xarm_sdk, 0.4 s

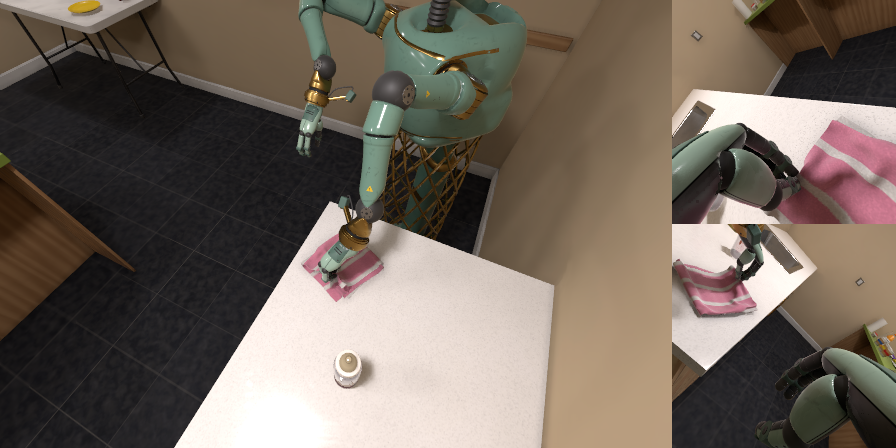R 383 30 134, 0 0 -100, 77 64 0, 36, tips 13 15 104, 18 64 105, 3 64 105. L 438 368 50, -6 -3 -100, -92 -38 6, 0, tips 13 -36 103, 18 -47 104, 4 -45 103. Camera 539 676 714, -19 -54 -82, -94 33 0
right.set_servo_cartesian([382.6, 29.7, 133.5, 179.9, -0.2, 130.0])
right.set_gripper_position(379)
right.move_thumb(12.7, 15.2, 104.5)
right.move_index(17.8, 63.6, 105.4)
right.move_middle(3.3, 64.0, 105.2)
left.set_servo_cartesian([437.9, 367.5, 50.2, 176.4, -0.1, -67.4])
left.set_gripper_position(0)
left.move_thumb(13.4, -36.1, 102.7)
left.move_index(17.6, -46.5, 104.3)
left.move_middle(4.0, -44.6, 103.2)

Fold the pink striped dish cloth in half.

right.set_servo_cartesian([383.0, 30.1, 133.2, 179.9, -0.1, 130.1])
right.set_gripper_position(388)
right.move_thumb(12.2, 14.3, 104.7)
right.move_index(17.7, 63.6, 105.3)
right.move_middle(3.3, 64.1, 105.1)
left.set_servo_cartesian([439.8, 368.5, 47.4, 176.3, -0.2, -67.4])
left.move_thumb(14.4, -49.7, 96.3)
left.move_index(16.6, -36.4, 99.7)
left.move_middle(4.0, -41.7, 102.1)
